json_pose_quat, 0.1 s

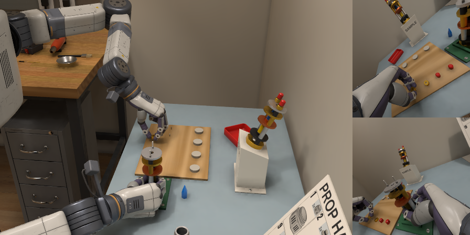R 539 -107 864, 5 93 -36, 99 -1 12, 7, tips 22 31 124, 17 63 125, 6 43 72, -10 40 64, -21 39 58. L 503 120 856, 2 0 -100, -100 0 -2, 6, tips 14 -36 124, 23 -57 125, 6 -57 125, -10 -43 56, -22 -42 50. Base. Camera 677 -840 1475, -9 86 -50, 99 11 1
{"right": {"position": [0.539, -0.107, 0.864], "rotation": [0.363, -0.561, -0.603, -0.436], "gripper": 0.007, "thumb": [0.022, 0.031, 0.124], "index": [0.017, 0.063, 0.125], "middle": [0.006, 0.043, 0.072], "ring": [-0.010, 0.040, 0.064], "little": [-0.021, 0.039, 0.058]}, "left": {"position": [0.503, 0.120, 0.856], "rotation": [0.009, -0.707, 0.707, -0.009], "gripper": 0.006, "thumb": [0.014, -0.036, 0.124], "index": [0.023, -0.057, 0.125], "middle": [0.006, -0.057, 0.125], "ring": [-0.010, -0.043, 0.056], "little": [-0.022, -0.042, 0.050]}, "base": [0.000, 0.000, 0.000]}

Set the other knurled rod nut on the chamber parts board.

{"right": {"position": [0.539, -0.106, 0.851], "rotation": [0.364, -0.566, -0.604, -0.426], "gripper": 0.008, "thumb": [0.015, 0.030, 0.124], "index": [0.015, 0.063, 0.125]}, "left": {"position": [0.505, 0.119, 0.851], "rotation": [0.008, -0.707, 0.707, -0.008], "gripper": 0.000, "thumb": [0.015, -0.046, 0.121], "index": [0.022, -0.052, 0.123], "middle": [0.006, -0.052, 0.122], "little": [-0.021, -0.041, 0.051]}}
